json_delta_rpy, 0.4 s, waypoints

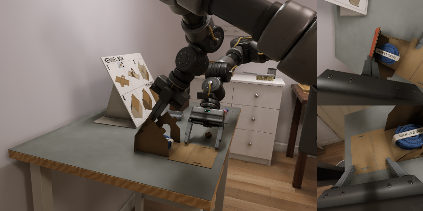R 413 19 17, -13 66 -74, 98 19 0, 90. L 541 117 107, 52 11 -85, -83 -17 -53, 1. Camera 112 774 346, 51 -82 -25, -84 -54 4

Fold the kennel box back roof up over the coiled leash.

{"right": {"position": {"x": 1.3, "y": -0.8, "z": -6.9}, "rotation": {"roll": -0.7, "pitch": -0.3, "yaw": -0.2}}, "left": {"position": {"x": -3.0, "y": -0.7, "z": -3.6}, "rotation": {"roll": 0.7, "pitch": -3.6, "yaw": 0.0}, "grip": 0.00}}
